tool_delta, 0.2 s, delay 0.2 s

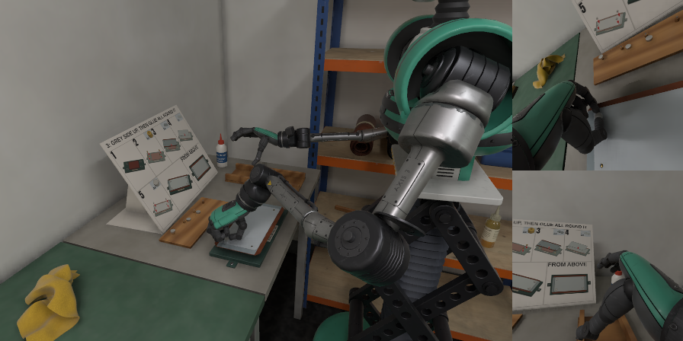R -53 455 1150, -79 58 -19, -56 -57 59, 96, tips 15 -23 117, 21 97 124, 4 111 124, -13 106 120, -28 114 95. L -83 550 733, -1 100 0, 100 1 -2, 2, tips 18 -34 107, 19 -57 108, 7 -45 64, -10 -43 57, -22 -41 52. Base. Camera 579, 0 43 90, 100 1 0

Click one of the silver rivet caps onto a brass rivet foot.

R500500500t500500500i500500500m500499500l500500500 L500501504500500500503t500503500i500497500m500500500r500500500l500500501 B500500500
